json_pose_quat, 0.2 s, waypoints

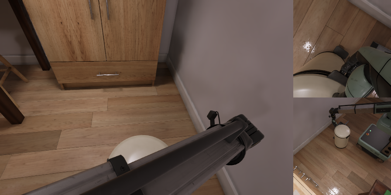R 658 343 387, -82 8 -57, 56 -5 -82, 35, tips 15 22 124, 21 72 125, 4 72 125, -13 73 122. Camera 473 155 900, 16 70 -70, 99 -15 7
{"arm": {"position": [0.658, 0.343, 0.387], "rotation": [0.345, -0.655, -0.596, 0.312], "gripper": 0.035, "thumb": [0.015, 0.022, 0.124], "index": [0.021, 0.072, 0.125], "middle": [0.004, 0.072, 0.125], "ring": [-0.013, 0.073, 0.122]}}

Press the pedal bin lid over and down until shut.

{"arm": {"position": [0.658, 0.343, 0.381], "rotation": [0.349, -0.653, -0.594, 0.315], "ring": [-0.012, 0.071, 0.121]}}
